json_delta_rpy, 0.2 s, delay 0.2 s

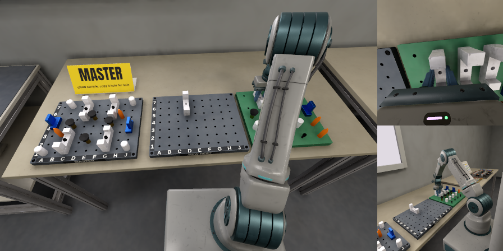R 582 -199 39, 0 1 -100, 5 -100 -1, 26. Base. Head -1 54. Camera -4 149 645, 58 -1 -81, -1 -100 0

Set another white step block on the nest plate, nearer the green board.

{"arm": {"position": {"x": -0.8, "y": 5.5, "z": 28.0}, "grip": 0.00}}
